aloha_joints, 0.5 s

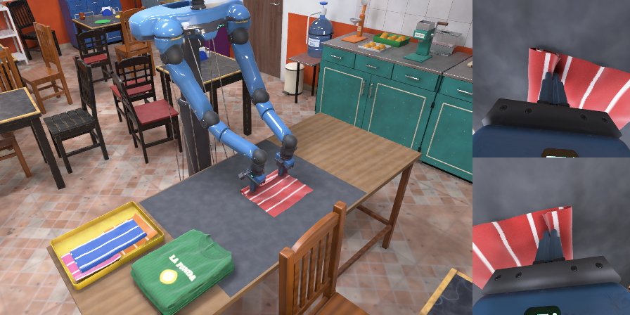R joints -10 31 47 2 -90 -80, 548 -122 828, -21 -1 -98, -98 0 21, 2. L joints -15 36 38 3 -86 -76, 554 80 828, -21 0 -98, 98 0 -21, 2. Torso joints 776. Base. Camera 1590 -1090 1981, -64 53 -56, 66 75 -3
[-0.254, 0.629, 0.667, 0.055, -1.503, -1.328, 0.02, -0.182, 0.546, 0.814, 0.032, -1.565, -1.394, 0.02, 0.776, 0.000, 0.000, 0.000]

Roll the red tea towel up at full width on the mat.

[-0.253, 0.632, 0.658, 0.055, -1.497, -1.328, 0.10, -0.182, 0.546, 0.812, 0.032, -1.562, -1.395, 0.06, 0.775, 0.000, 0.000, 0.000]
